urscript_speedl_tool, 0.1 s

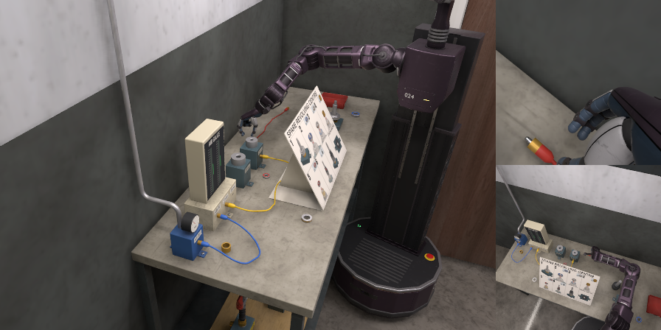R 4 820 1505, -4 99 -15, -96 1 29, 27, tips 13 20 104, 20 59 105, 5 59 105, -8 34 56, -18 33 50. Base. Camera 878, 0 54 84, 100 -1 0

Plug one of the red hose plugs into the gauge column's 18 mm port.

speedl(in_tool([0.000, 0.000, 0.000, 0.00, 0.00, 0.00]), a=5)
rq_move(170)
set_thumb([0.000, 0.000, 0.000])
set_index([0.000, 0.000, 0.000])
set_middle([0.000, 0.000, 0.000])
set_ring([0.000, 0.000, 0.000])
set_little([0.000, 0.000, 0.000])
set_base([0.000, 0.000, 0.00])
